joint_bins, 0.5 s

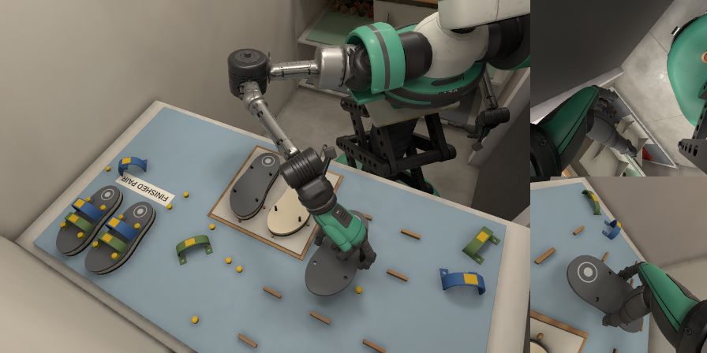R joints 70 103 -50 112 113 -57 -44, 470 -424 938, 17 -17 -97, 68 73 -1, 82, tips 16 -1 125, 24 96 127, 6 96 125, -10 42 56, -22 42 51. L joints -52 15 0 138 -6 -102 59, 12 275 603, -77 -19 -61, -26 -78 57, 96, tips 15 12 123, 21 -106 124, 4 -106 125, -13 -107 122, -28 -104 102. Torso joints 158. Base. Camera 705 -572 1596, -58 5 -81, 23 97 -10

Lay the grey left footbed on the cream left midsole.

160 196 82 163 170 133 83 177 128 128 128 128 128 128 128 128 128 128 128 128 128 128 128 129 128 128 126 128 128 128 255 128 128 128 128 128 128 128 128 128 128 128 128 128 128 128 129 128 128 128
